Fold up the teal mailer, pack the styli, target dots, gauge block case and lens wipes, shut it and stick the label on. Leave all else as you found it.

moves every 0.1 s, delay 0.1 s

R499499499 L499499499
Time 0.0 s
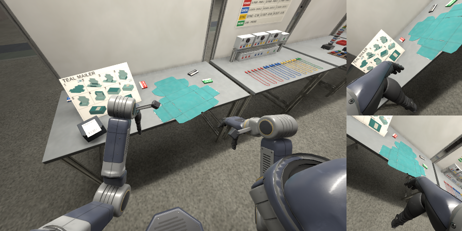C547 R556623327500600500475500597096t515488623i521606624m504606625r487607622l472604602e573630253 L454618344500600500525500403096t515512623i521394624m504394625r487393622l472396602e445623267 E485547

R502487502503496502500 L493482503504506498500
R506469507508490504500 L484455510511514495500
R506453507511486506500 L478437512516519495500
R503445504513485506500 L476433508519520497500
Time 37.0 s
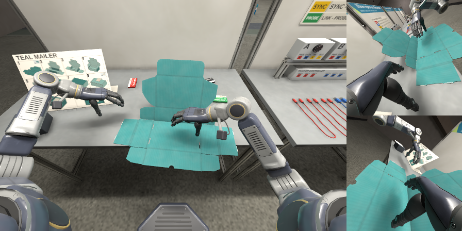C549 R509617328476597509409474531096t515487623i521605624m504607625r487607622l472604602e589615270 L419612355524597508408526470096t518512623i521396625m504393625r488393621l472396602e383590273 E500549

R474507504499494496500 L518508501495481516500
R467508506499492495500 L522510503495476520500
R467508506499492495500 L522511503495476521500
R467509505499492495500 L519514502496480517500e499483512
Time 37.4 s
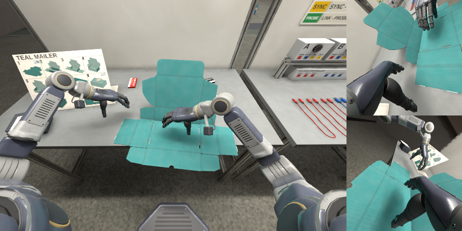C549 R497620331481598505404481522096t515488623i521605624m504607625r487607622l472604602e585612279 L426616356498600505417501444096t515512623i521396625m504393625r488393621l472396602e381588271 E500549

R469510504499493496500 L515518500497485513500
R479514502500495498500 L508523498499491507500
R491520501e495503499 L503527495500497502500
R499520499 L500522492
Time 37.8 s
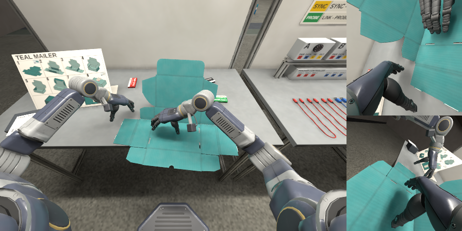C549 R486625332487599502402486514096t515488623i521605624m504607625r487607622l472604602e577608289 L430625356482598499430486429096t515512623i521396625m504393625r488393621l472396602e381584275 E500549

R501515499 L499513490
R501508499 L499506488
L500502487
L498500487
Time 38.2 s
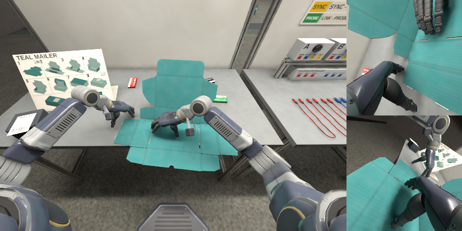C549 R486631333486599502402486514096t515487623i521605624m504607625r487607622l472604602e577610287 L430631352482598499430487430096t515512623i521396625m504393625r488393621l472396602e381589271 E500549

L496500486
Rt500501500 L495500485
Rt500502501 L495500484i501500500
L495500484e495500487
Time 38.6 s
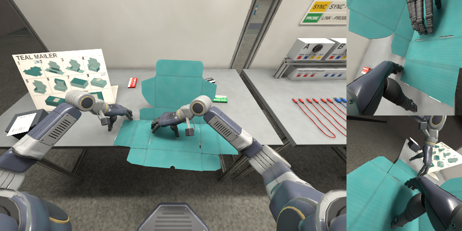C549 R486631332487599502402487514096t516486622i521605624m504607625r487607622l472604602e577610288 L428630346482598499430487429096t515512623i520393624m504393625r488393621l472396602e379591265 E500549

L495500485e495499488
Rt499503501 L497501490i501501501
L499500496m500502501
L500497506
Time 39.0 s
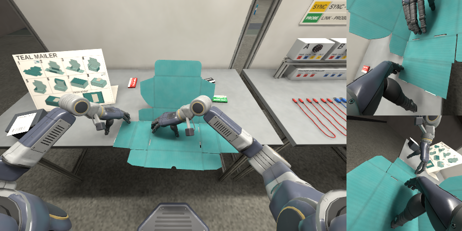C549 R486631333487599502402487514096t516487623i521605624m504607625r487607622l472604602e577610288 L426630342482598500430487429096t515512623i521393624m503391625r488393621l472396602e377591260 E500549

R501501499500499501500t498504501 L500492513i501502501m501503501
R503494497500492500500 L500483512
R506487494500486500500 L501475506
R514489495500490499500t499500500 L501468503i499500500m500499500
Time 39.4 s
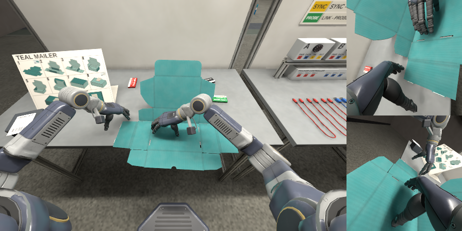C549 R487629332488599501401488506096t515490624i521605624m504607625r487607622l472604602e577609289 L425625345482598499430486430096t515512623i522395624m504394626r488393621l472396602e378589264 E500549

R523497499500497496500t500498499 L501462502i499499500e497478512
R528502502500501494500 L500452502e496471513
R529504503500502494500 L501446503e498468515
R529505504500503494500 L502462502
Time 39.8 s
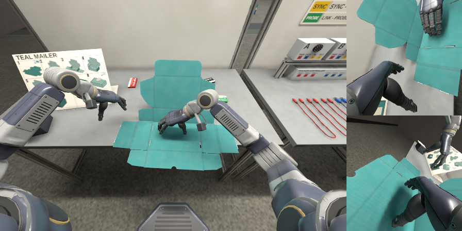C549 R497628332494600500400494502096t515489623i521605624m504607625r487607622l472604602e580606289 L425607347482598499430486430096t515512623i521396625m504393626r488393621l472396602e376579268 E500549

R528504504500503495500 L501486500
R517502502499501497500t500499500
R506500500
R501500499500500499500
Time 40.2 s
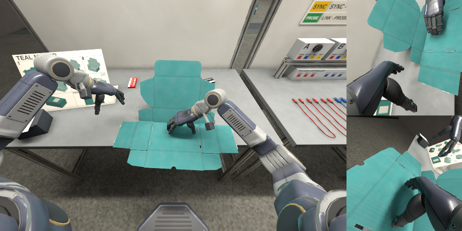C549 R506630333500600500400500505096t515488623i521605624m504607625r487607622l472604602e585606286 L426601347482598499430486430096t515512623i521396625m504393626r488393621l472396602e376574271 E500549

hold
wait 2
R500499499
R500498499
hold
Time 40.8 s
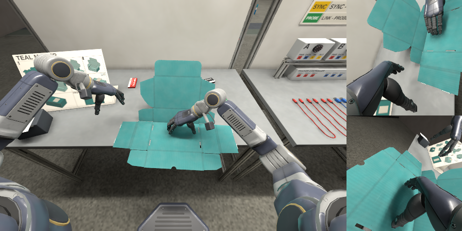C549 R506630333500600500400500505096t515487623i521605624m504607625r487607622l472604602e585606286 L426601347482598499430486430096t515512623i521396625m504393626r488393621l472396602e376574271 E500549

hold
hold
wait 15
R515483491500505500500e513497494 L523508490499512497500
R528467485501511503500e523498483 L546517480498525494500
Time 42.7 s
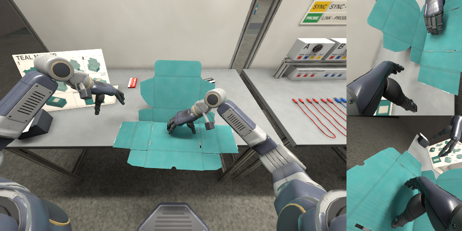C549 R507629333500600500400501506096t515487623i521605624m504607625r487607622l472604602e585605286 L426601347482598499429487431096t515512623i521396625m504393626r488393621l472396602e376574271 E500549

R522468486503514515500 L556520476498530494500
R509478490504514525500 L556520477498530493500
R502488495503509518500 L553520478498529493500e517519517
R499496499501503506500 L546517481498526492500e517515516
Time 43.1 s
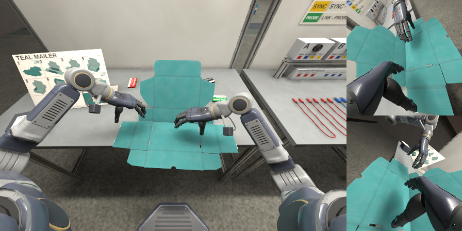C549 R513617328477597506406476525096t515487623i521605624m504607625r487607622l472604602e590612273 L450610338493600501405493470096t515512623i521396625m504393626r488393621l472396602e381583276 E500549

L523504491499515490500
L496489501501501489500
L472474509502489488500
L461468513502484488500
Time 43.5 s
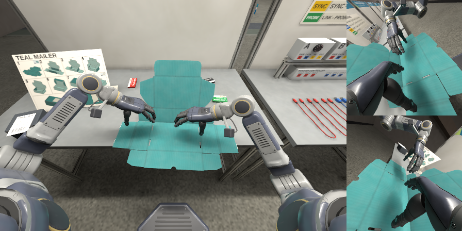C549 R513617328475597506407475525096t515487623i521605624m504607625r487607622l472604602e590614269 L457610335507600502402508484096t515512623i521396625m504393626r488393621l472396602e385589277 E500549

L472479509501488492500
L490493503e496498495
hold
hold
